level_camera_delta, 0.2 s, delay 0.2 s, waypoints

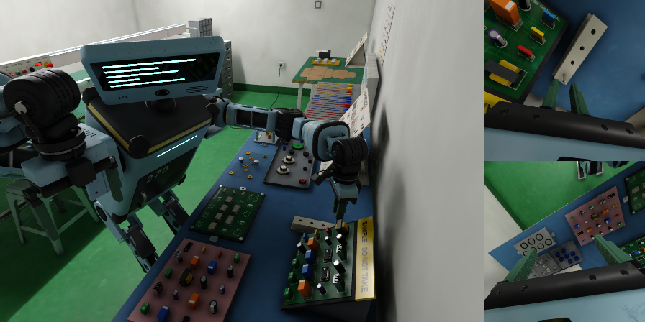R -280 337 406, 0 100 0, 58 0 81, 110. L 275 591 691, 0 100 0, 1 0 100, 22. Base. Camera 682, -1 51 86, 100 2 0

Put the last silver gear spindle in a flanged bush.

R500500500 L501529501501500500500 B500500500
